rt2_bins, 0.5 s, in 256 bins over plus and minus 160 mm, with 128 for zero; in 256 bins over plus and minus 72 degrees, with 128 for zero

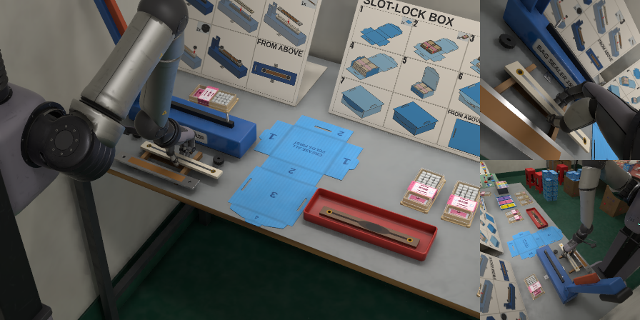R 422 -111 24, 0 0 -100, 100 -5 0, 18, tips 12 24 104, 20 55 105, 5 55 105, -8 35 48. Camera -685 -938 1239, 64 39 -67, 49 -87 -3

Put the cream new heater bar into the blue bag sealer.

0 128 128 143 128 128 128 244 128 128 128 128 128 128 128 128 128 128 129 127
